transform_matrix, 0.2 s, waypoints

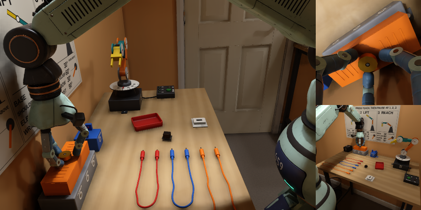R 608 56 103, -1 0 -100, 90 44 -1, 35, tips 0 -25 147, 22 13 147, -22 12 146. Base. Camera 371 509 433, 3 -90 -43, -100 0 -6
matrix: -0.438 0.899 -0.010 0.608 0.899 0.438 -0.002 0.056 0.003 -0.010 -1.000 0.103; gripper: 0.035; thumb: 0.000 -0.025 0.147; index: 0.022 0.013 0.147; middle: -0.022 0.012 0.146
base: 0.000 0.000 0.000

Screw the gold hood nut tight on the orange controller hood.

matrix: -0.498 0.867 -0.010 0.608 0.867 0.498 -0.003 0.056 0.003 -0.010 -1.000 0.103; gripper: 0.034
